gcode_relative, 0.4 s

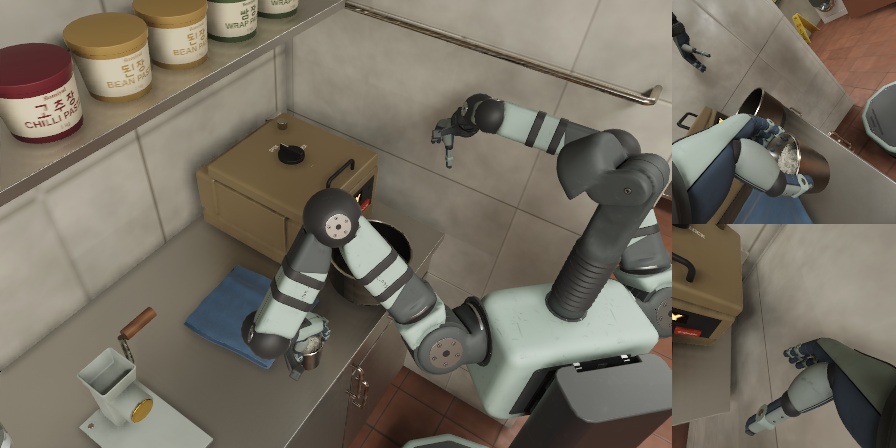R 562 35 324, 0 0 -100, 100 0 0, 81, tips 13 -10 103, 18 89 104, 3 90 105, -11 90 102. L 193 412 135, 5 -8 -100, -58 81 -9, 54, tips 13 -6 104, 18 -71 105, 3 -75 105, -11 -75 102. Camera -389 519 1086, 69 -17 -71, -19 -98 5

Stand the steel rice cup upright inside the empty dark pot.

T1 G91 G1 X-0.5 Y0.0 Z34.6
T2 G91 G1 X-0.6 Y-0.3 Z35.5 A0.0 B0.0 C0.0 S39.4
